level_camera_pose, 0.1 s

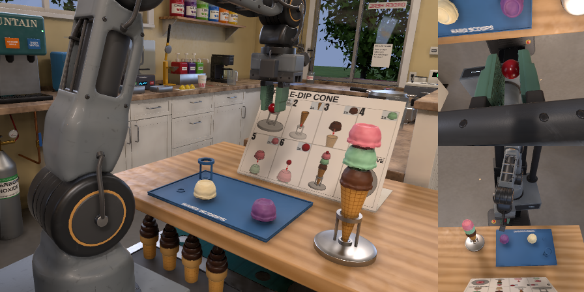R 119 104 724, 0 100 0, 84 0 -54, 20. Base. Camera 374, 1 26 96, 100 -4 0
R530526431500600500584500446020 B500500500

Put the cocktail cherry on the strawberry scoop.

R538521426500600500584500446017
